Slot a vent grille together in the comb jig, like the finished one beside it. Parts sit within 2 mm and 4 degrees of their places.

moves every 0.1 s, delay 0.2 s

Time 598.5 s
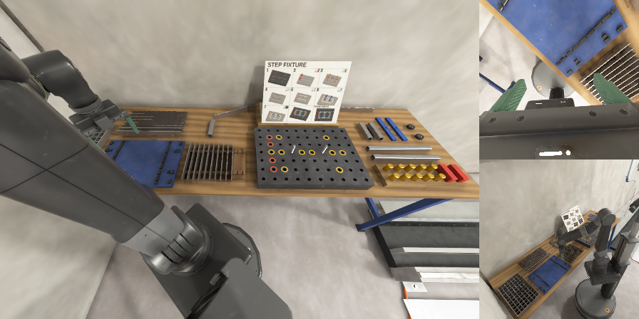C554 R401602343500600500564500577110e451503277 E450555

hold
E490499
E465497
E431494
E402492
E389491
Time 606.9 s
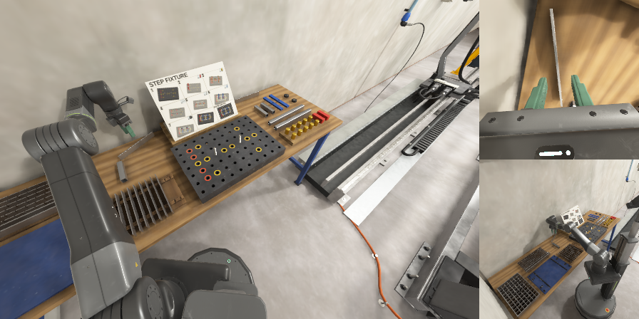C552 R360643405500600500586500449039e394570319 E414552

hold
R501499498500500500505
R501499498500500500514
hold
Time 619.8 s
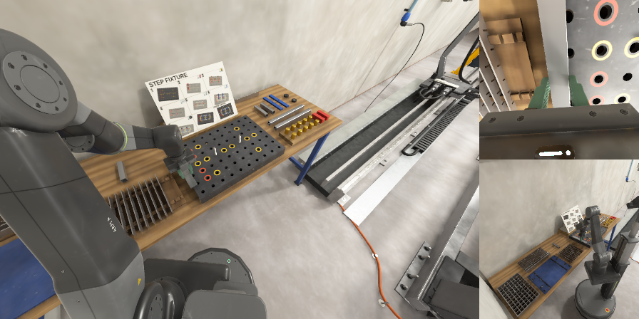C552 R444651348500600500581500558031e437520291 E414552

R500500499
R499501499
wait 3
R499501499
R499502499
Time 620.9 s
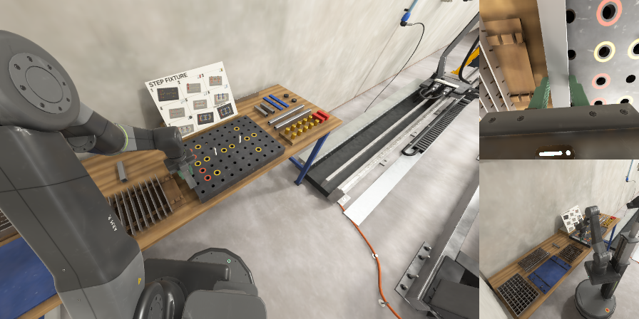C552 R444653348500600500581500558031e437521292 E414552

R499501499501500500500
R499500499501500500515
hold
hold
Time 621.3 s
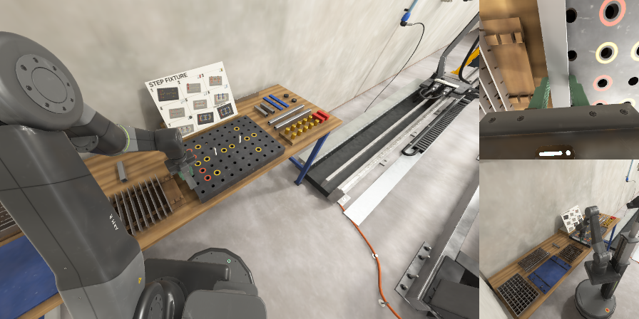C552 R444654348499600500581500559031e437521293 E414552

hold
hold
hold
hold
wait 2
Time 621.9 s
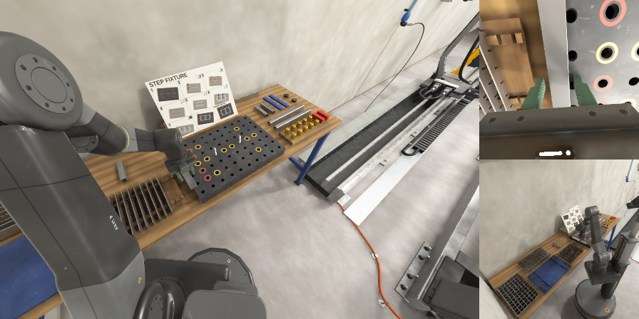C552 R444654348499600500581501559046e437521293 E414552

hold
R500496500
R500492500
R500487499500500499500
R499485499501500499500
R498487499502500497500
R497490500503500496503
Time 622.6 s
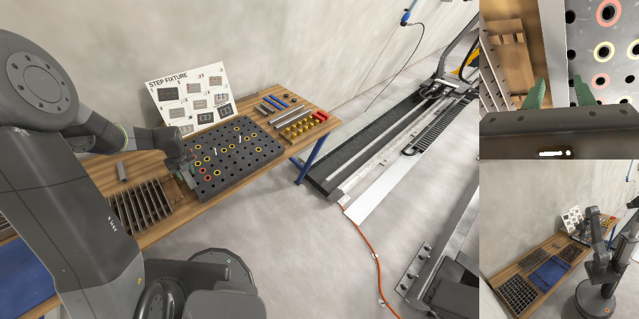C552 R444651348500600500581500559046e437520291 E414552

R496493500504500494500
R496496500505500492500
R495497500507500491500
R495498501507500490495
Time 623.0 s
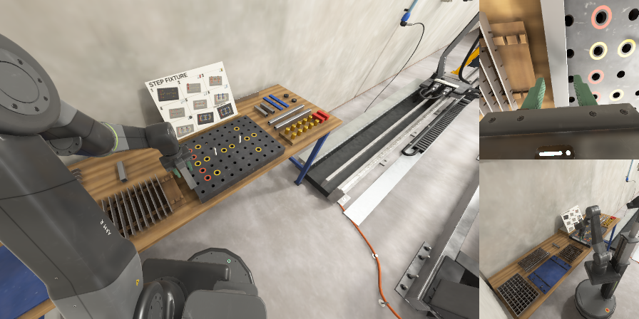C552 R443647349505600504581493559046e436517286 E414552

R495498501507500490500
R495498501507500490500
R495497500507500490504
R495497500507500490500
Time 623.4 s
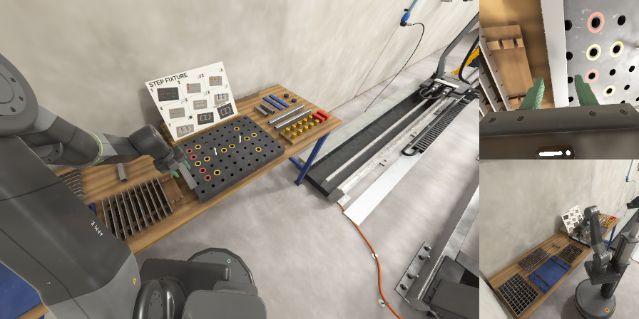C552 R441646349519597514578476557049e431517284 E414552

R495498500507500490500
R495499500508500490500
R495499501508500491500
R495499501507500491500
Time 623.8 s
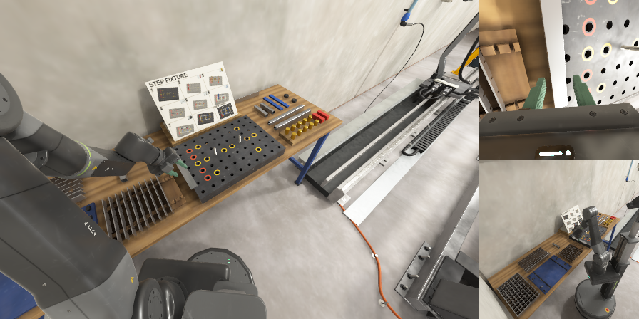C552 R439645350534591524574459554043e427517284 E414552

R496500501507501490500
R497501501507500490500
R497501501507500491500
R497501500507500492503
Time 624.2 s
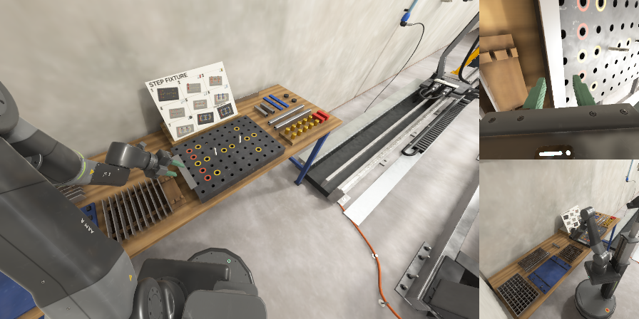C552 R437645351546582533567443548043e422519285 E414552

R498502501506500492500
R499503501506500491500
R498503501506500491500
R498503501506500492503
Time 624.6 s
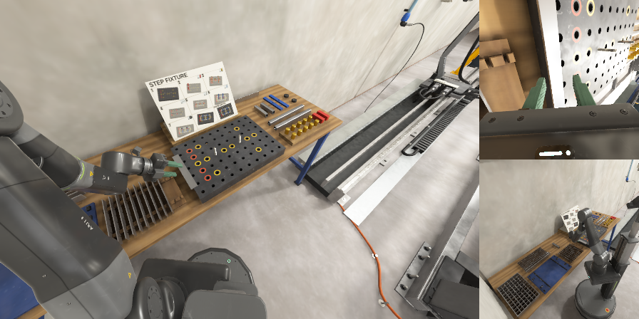C552 R436646351556572541559431542043e418523289 E414552

R499504501506500492496
R499505501506500492500
R499505501506500492500
R500504501506500492506
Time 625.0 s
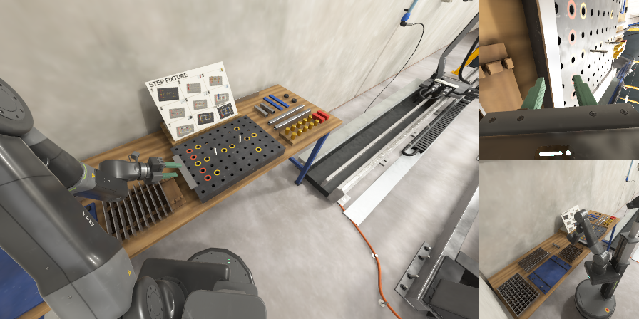C552 R435647352565560546549420535046e412528294 E414552

R500504501505500492500
R500504500505500493500
R500503500504500495500
R500501500502500497500
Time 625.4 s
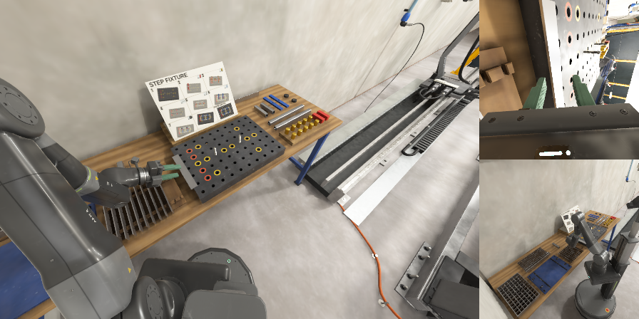C552 R434650353571548551539412528042e406535299 E414552

R500500499501500498500
hold
hold
hold
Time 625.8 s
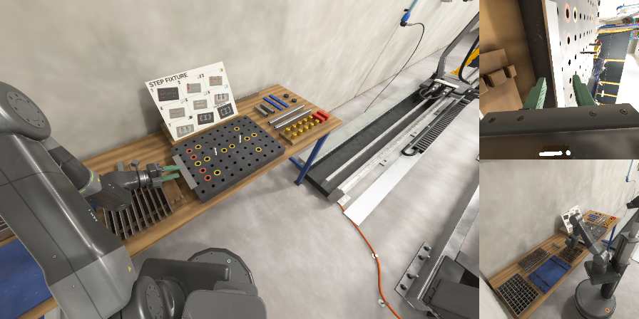C552 R434651353574542553534409525042e403539301 E414552

R502500501
R505501502
R506501503
R506501503
R506501503500499501500
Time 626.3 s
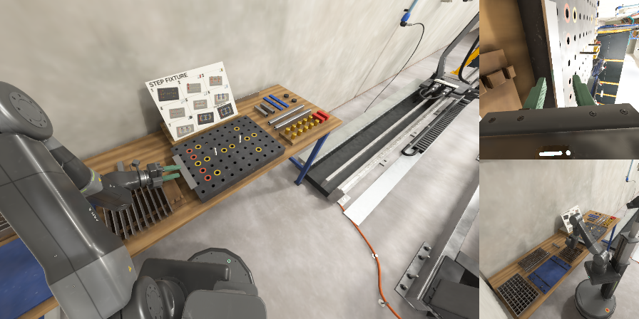C552 R435651354574542553534409525042e404539302 E414552

R507501503
R507500503
R505500502
hold
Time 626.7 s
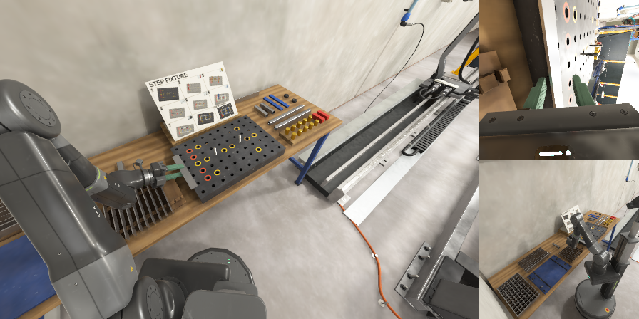C552 R438652356573543553535410525042e406539304 E414552

hold
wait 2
R499499499
hold
hold
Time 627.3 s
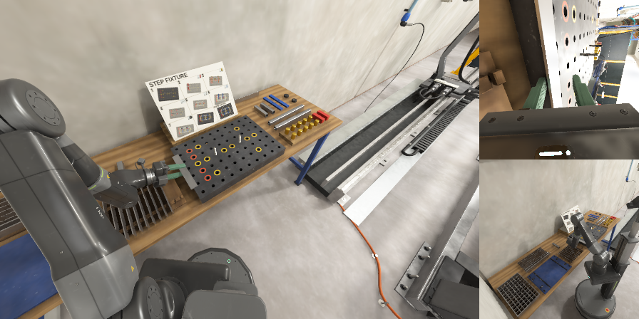C552 R439652356573543553535410525042e408539305 E414552

R500499499500500500490
hold
hold
hold
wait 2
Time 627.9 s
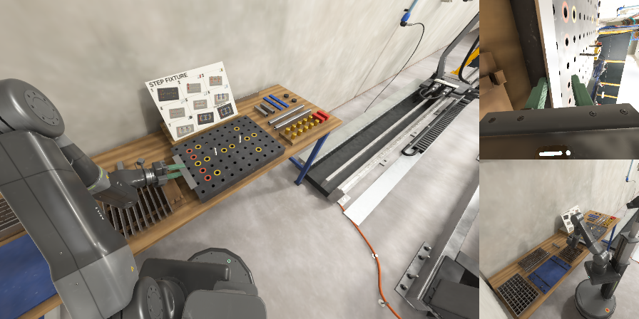C552 R438652356573543553535410525032e407539304 E414552

R500499499500500500490
hold
hold
R501499499501500500490
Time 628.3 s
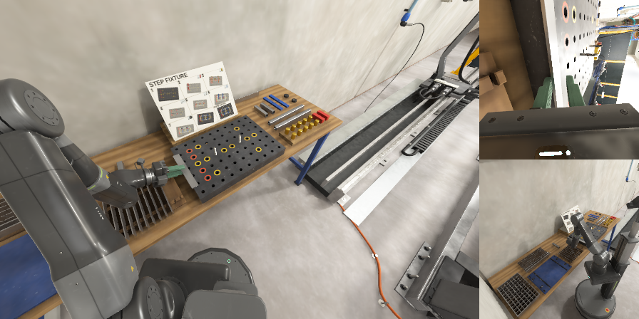C552 R438651356573543553535410525023e407539304 E414552

hold
hold
R500500499
R500500499500500500487
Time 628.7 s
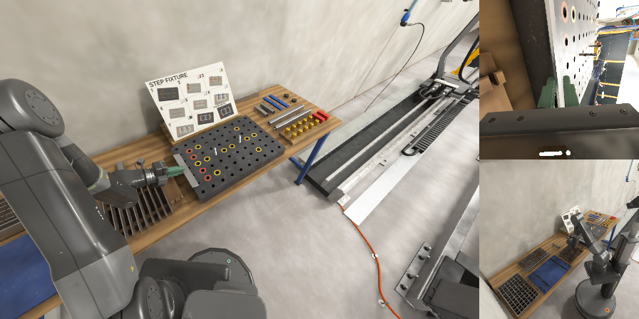C552 R439651356573542554535409525013e407539304 E414552

hold
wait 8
R500498498
R499494498
R497490497
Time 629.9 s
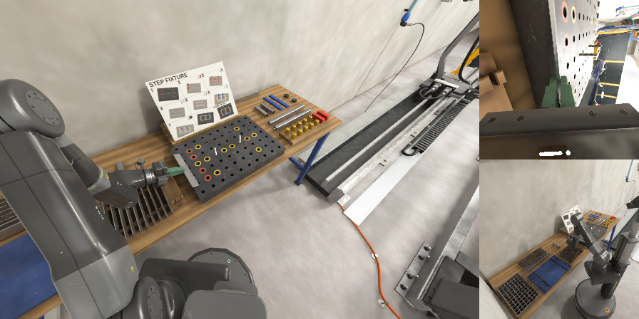C552 R439652356573542554534409525004e407539305 E414552

R495487496
R493486494499500501500
R492487492498500503500
R490490490497500505500
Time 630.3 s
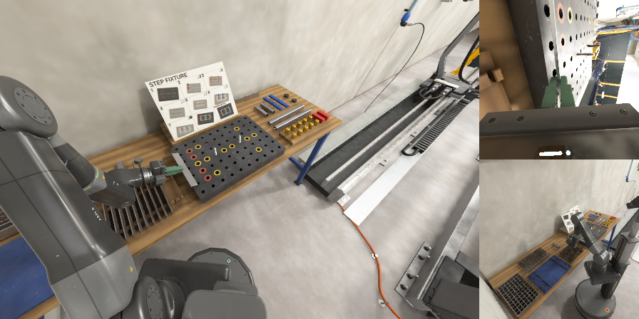C552 R437648355573543554535410525004e407536301 E414552

R487493488495500507500
R485494486493500509500
R482495484492500511500
R480496482491501512500
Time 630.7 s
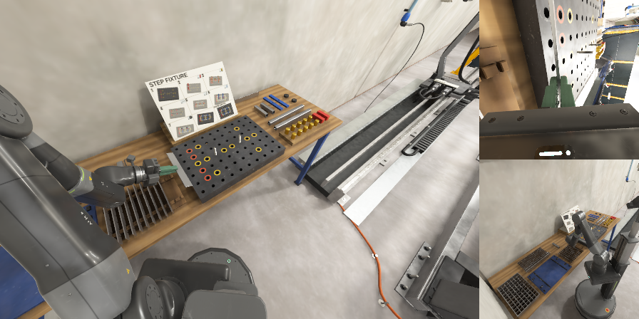C552 R433644352570550551541414529004e408530294 E414552

R479497481491501513500
R478497481491500513500
R478496481490500513500
R477496480490500513500
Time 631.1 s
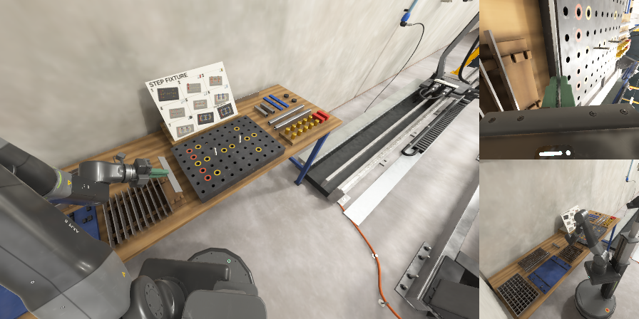C552 R424643344560568543555426539004e410522283 E414552

R475497479490500514500
R473498477491500514500
R471498474491501513500
R468499471491501512500
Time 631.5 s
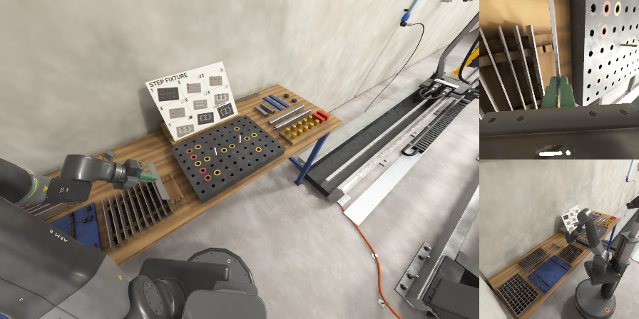C552 R416642337547582534566442548004e413517273 E414552

R465500469491500512500
R464501468492500511500
R464503467493500509500
R463504467494500508500
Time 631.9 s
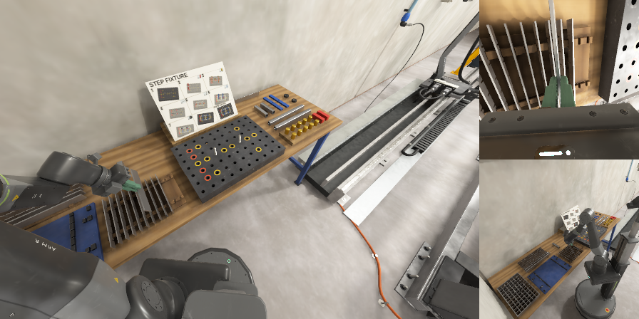C552 R401641324528594521576465555004e414513265 E414552

R464505468494500507500
R464505468494500507500
R464505468494500507500
R465505468495500507500
